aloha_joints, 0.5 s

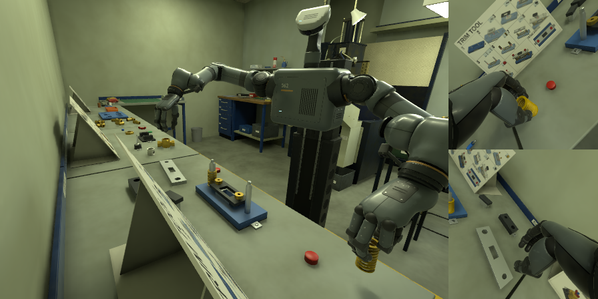R joints 48 100 -51 123 79 -45 32, 563 -317 1037, 1 0 -100, 97 26 1, 29, tips 17 24 123, 26 70 125, 6 70 125, -13 40 67. L joints 10 61 -1 102 68 -68 -6, 577 425 945, 0 0 -100, -94 35 0, 24, tips 17 -26 123, 25 -66 125, 6 -65 124, -13 -41 58. Torso joints 659. Base. Camera 998 480 1232, -65 -69 -31, -73 68 2
[0.178, 1.072, -0.017, 1.782, 1.180, -1.184, -0.107, 0.25, 0.017, -0.026, 0.123, 0.025, -0.066, 0.125, 0.006, -0.065, 0.124, -0.013, -0.041, 0.058, 0.833, 1.747, -0.888, 2.155, 1.373, -0.793, 0.558, 0.31, 0.017, 0.024, 0.123, 0.026, 0.070, 0.125, 0.006, 0.070, 0.125, -0.013, 0.040, 0.067, 0.659, 0.000, 0.000, 0.000]

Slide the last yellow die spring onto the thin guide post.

[0.314, 1.019, -0.191, 2.031, 0.886, -1.332, 0.424, 0.09, 0.018, -0.038, 0.120, 0.024, -0.060, 0.123, 0.006, -0.060, 0.122, -0.013, -0.041, 0.058, 0.832, 1.749, -0.889, 2.156, 1.374, -0.791, 0.558, 0.30, 0.017, 0.025, 0.123, 0.026, 0.070, 0.125, 0.006, 0.070, 0.125, -0.013, 0.040, 0.067, 0.659, 0.000, 0.000, 0.000]
